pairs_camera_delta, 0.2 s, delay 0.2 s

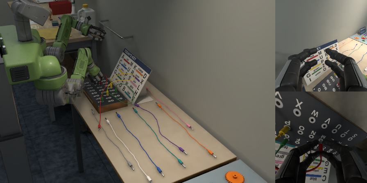R -266 -71 2047, 23 61 76, -84 -27 47, 12, tips 18 -14 147, 18 14 146, -18 7 147, -18 -10 147. L -235 -373 2049, 92 39 4, -17 48 -86, 21, tips 18 19 147, 18 -18 147, -18 -18 146, -18 19 146. Base. Camera 1051, 1 -87 -49

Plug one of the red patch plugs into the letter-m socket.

R: position x=+0 y=+3 z=+2 rotation rx=+0.1 ry=+0.0 rz=+0.0 grip=+1 thumb thumb_x=+0 thumb_y=+0 thumb_z=+0 index index_x=+0 index_y=+0 index_z=+0 middle middle_x=+0 middle_y=-11 middle_z=-5 ring ring_x=+0 ring_y=+11 ring_z=-5 | L: position x=+0 y=+0 z=+0 index index_x=+0 index_y=+0 index_z=+0 middle middle_x=+0 middle_y=+0 middle_z=+0 ring ring_x=+0 ring_y=+0 ring_z=+0 | base forward=+0 left=+0 turn_left=+0.0
